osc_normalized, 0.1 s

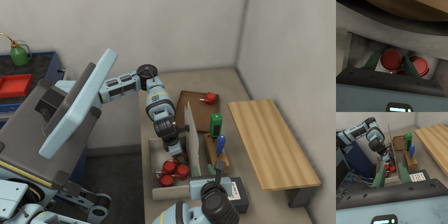R 632 -50 1068, -24 88 -42, 97 26 0, 35. L 539 204 804, 32 11 -94, 31 -95 0, 62. Base. Camera 621 -578 1788, -13 73 -68, 99 16 -2

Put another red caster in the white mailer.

[0.000, 0.000, 0.000, 0.000, 0.000, 0.000, 0.36, 0.000, 0.000, 0.000, 0.000, 0.000, 0.000, -0.20, 0.000, 0.000, 0.000]
